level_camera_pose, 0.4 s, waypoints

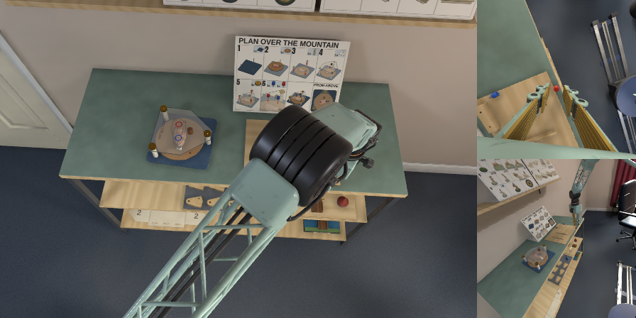R 335 1136 498, 0 100 0, -55 0 -84, 36. Base. Camera 2021, 1 89 46, 100 -1 0
R584784375500600500445500416036 B500500500

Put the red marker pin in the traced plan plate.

R583790375500600500445500416032
